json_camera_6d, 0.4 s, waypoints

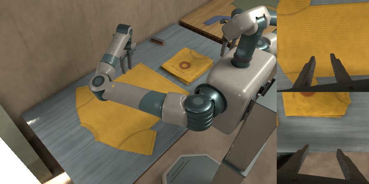R 588 -265 1509, 4 69 72, 81 -45 38, 81. L -68 -135 1355, 2 69 73, 65 -56 51, 44. Base. Camera 1185, -3 -68 -73
{"right": {"position": [0.588, -0.265, 1.509], "rotation": [-0.586, -0.571, 0.574, 0.809, -0.446, 0.383], "gripper": 0.081}, "left": {"position": [-0.068, -0.135, 1.355], "rotation": [-0.763, -0.460, 0.454, 0.646, -0.565, 0.514], "gripper": 0.044}, "base": [0.000, 0.000, 0.000]}

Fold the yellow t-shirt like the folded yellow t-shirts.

{"right": {"position": [0.486, -0.185, 1.554], "rotation": [-0.626, -0.551, 0.552, 0.779, -0.474, 0.410], "gripper": 0.045}, "left": {"position": [-0.030, 0.024, 1.355], "rotation": [-0.841, -0.377, 0.389, 0.541, -0.624, 0.564], "gripper": 0.044}, "base": [0.000, 0.000, 0.000]}
